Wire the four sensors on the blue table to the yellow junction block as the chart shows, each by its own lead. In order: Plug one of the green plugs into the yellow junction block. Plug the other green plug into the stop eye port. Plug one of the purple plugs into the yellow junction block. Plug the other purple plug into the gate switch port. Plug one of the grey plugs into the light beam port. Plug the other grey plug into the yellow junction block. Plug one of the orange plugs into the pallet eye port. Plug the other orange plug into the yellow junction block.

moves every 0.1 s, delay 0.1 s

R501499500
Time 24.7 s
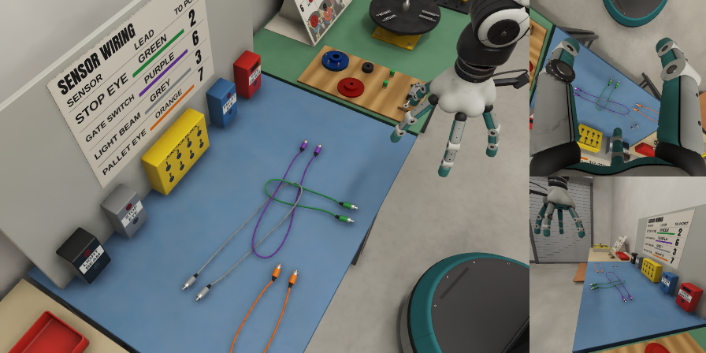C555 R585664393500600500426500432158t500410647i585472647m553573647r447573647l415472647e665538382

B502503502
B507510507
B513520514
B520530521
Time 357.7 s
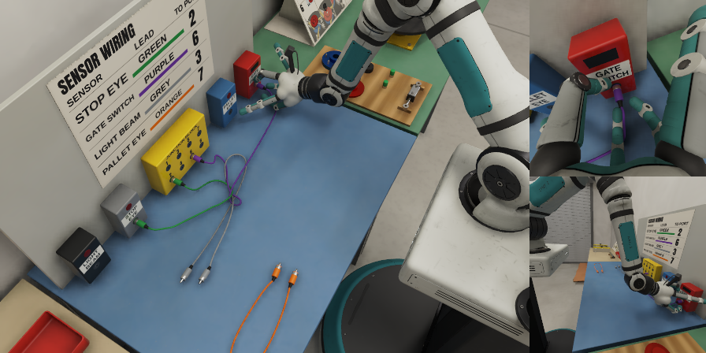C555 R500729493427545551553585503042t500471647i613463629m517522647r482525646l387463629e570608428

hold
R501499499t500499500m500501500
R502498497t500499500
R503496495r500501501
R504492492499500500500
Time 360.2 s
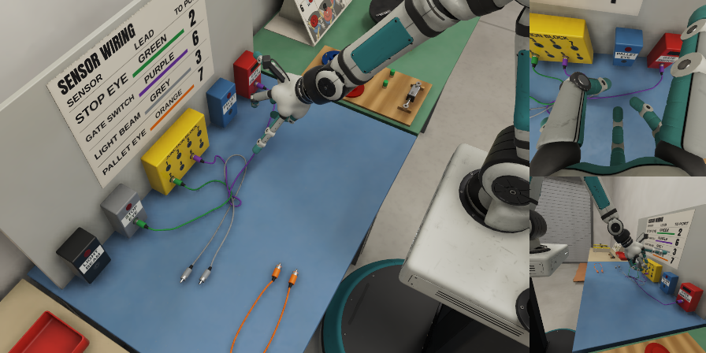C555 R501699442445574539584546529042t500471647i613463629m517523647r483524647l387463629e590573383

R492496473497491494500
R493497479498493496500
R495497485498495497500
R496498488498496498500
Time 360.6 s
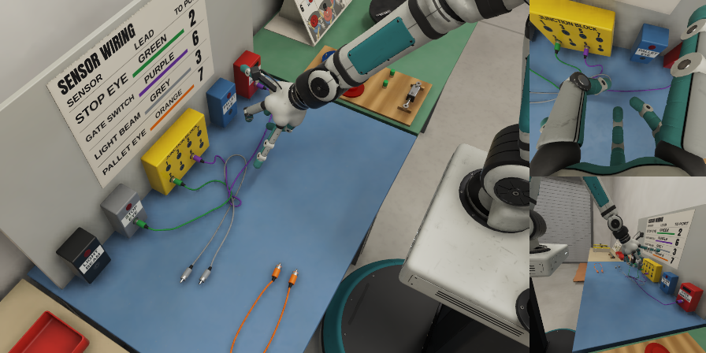C555 R498698432447579531583542537042t500471647i613463629m517523647r483524647l387463629e591573380

R496497489499496498500
R496498489499497498500
R495497487498496498500
R493497483497494498500
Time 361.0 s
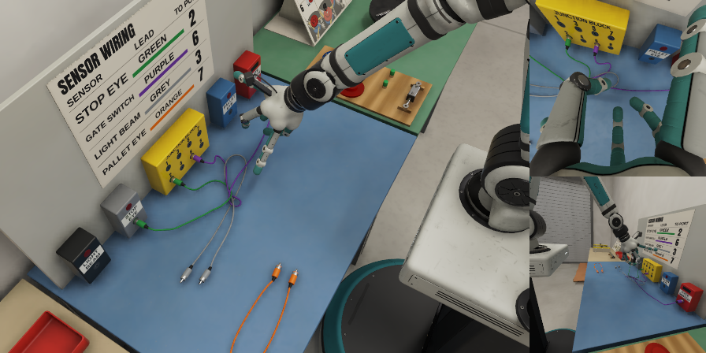C555 R496698427448581526582540540042t500471647i613463629m517523647r483524647l387463629e591573379

R492496480497493498500
R492496478495492499500
R491497474494490498500
R489498471493489498500
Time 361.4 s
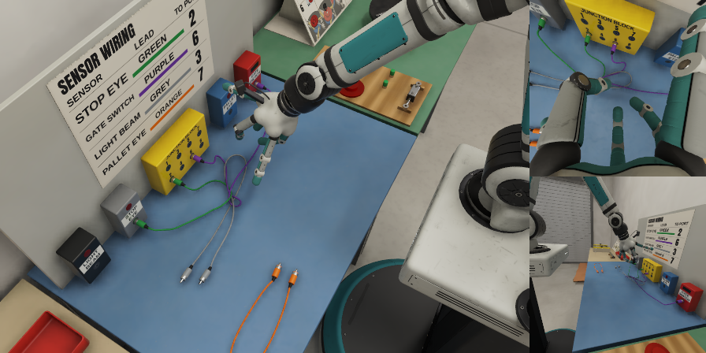C555 R492697415448584513577540549042t500471647i613463629m517523647r483524647l387463629e591573378

R488500472493488498500
R487501473492488498500
R487503473491488498500
R489503480493491499500
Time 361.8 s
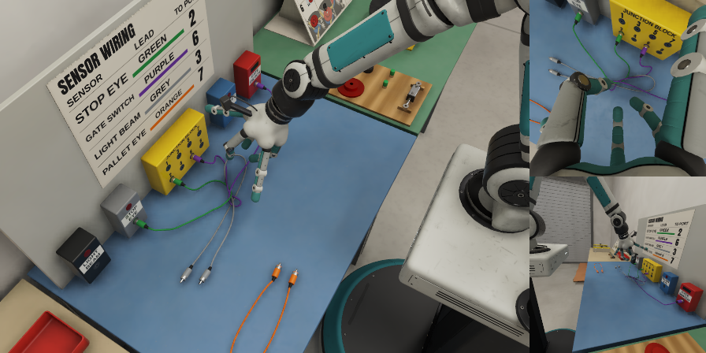C555 R487698404450586497571543556042t500471647i613463629m517523647r483524647l387463629e587574379

R495501490496496500500
hold
hold
hold
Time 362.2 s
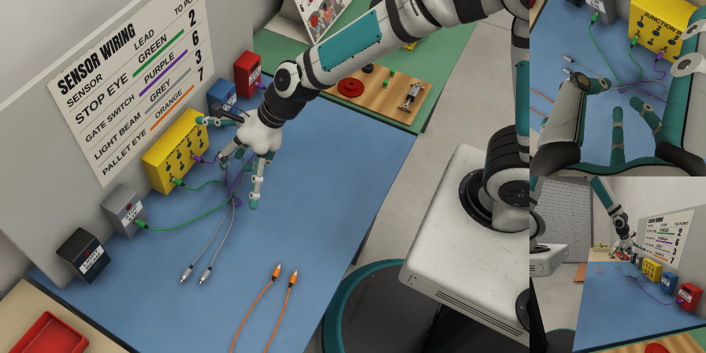C555 R485699401450586492569545557042t500471647i613463629m517523647r483524647l387463629e585574379

hold
R502500501
R502500502
hold
hold
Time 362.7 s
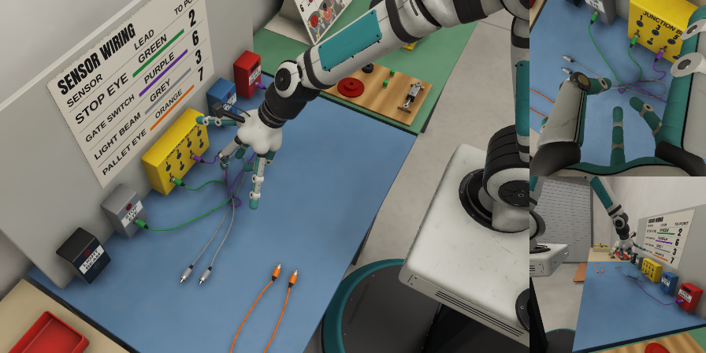C555 R485699402450586492569545557042t500471647i613463629m517523647r483524647l387463629e585574379

hold
R499500496498498500500
R495502491496495500500
R491507485493493500500
R488510480491491501500
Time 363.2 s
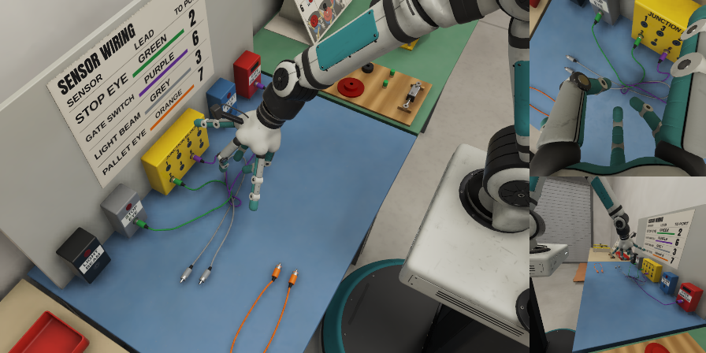C555 R483700398451586484566548558042t500471647i613463629m517523647r483524647l387463629e582576381

R486511477491491501500
R486510477491491501500
R486511477491491502500
R487512478491491503500
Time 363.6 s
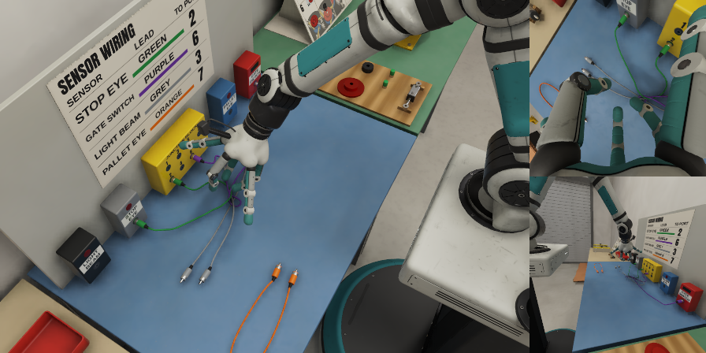C555 R477705389453583469558555560042t500471647i613463629m517523647r483524647l387463629e572581383

R487512478492492503500
R487512478492492503500
R487513478493493503500
R487513478493493503500
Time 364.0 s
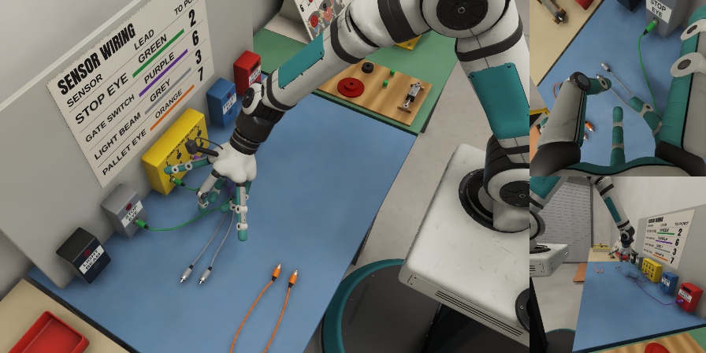C555 R470711377455576453548565559042t500471647i613463629m517523647r483524647l387463629e562587385

R487511477494493503500
R487511477494493503500
R487512478495494504500
R487514478495494504500
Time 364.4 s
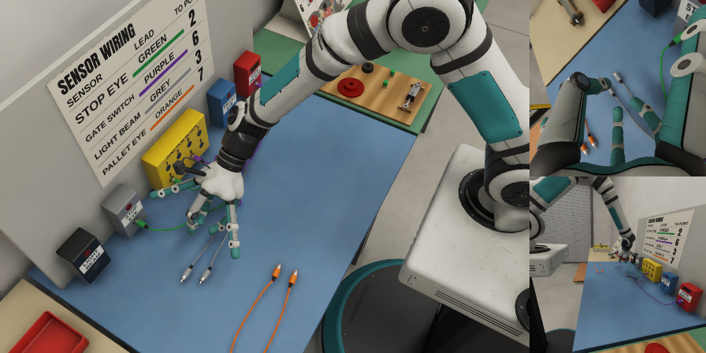C555 R464717367458570442539572558042t500471647i613463629m517523647r483524647l387463629e553594385

R487515478496495503500
R488516480496495502500
R490519482497496501500
R492522485498497500500
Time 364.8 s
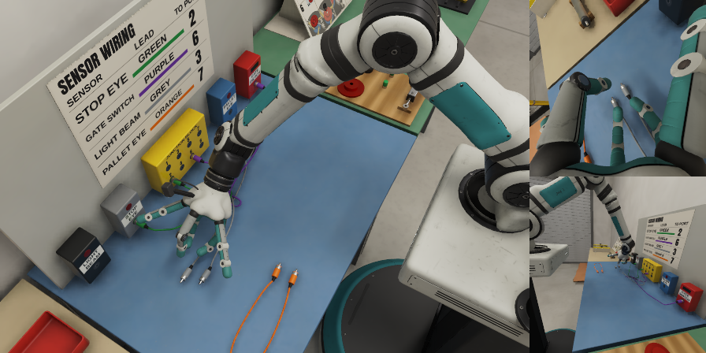C555 R458724358461565436533576557042t500471647i613463629m517523647r483524647l387463629e545603384

R495519490499498500500
R498513495
R500506499500500500500
hold
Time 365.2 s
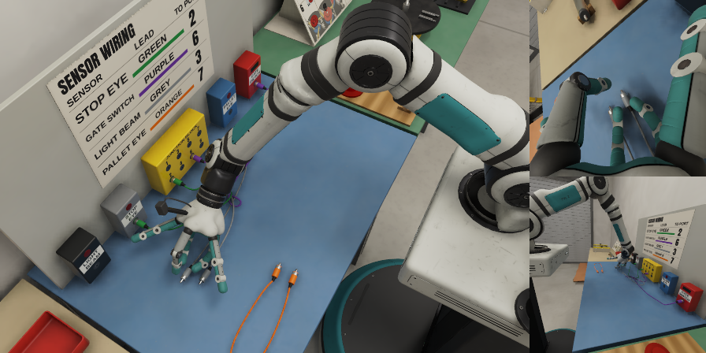C555 R457730355462565434532576557042t500471647i613463629m517523647r483524647l387463629e541608384

hold
R502499500
R502500500
R501502499
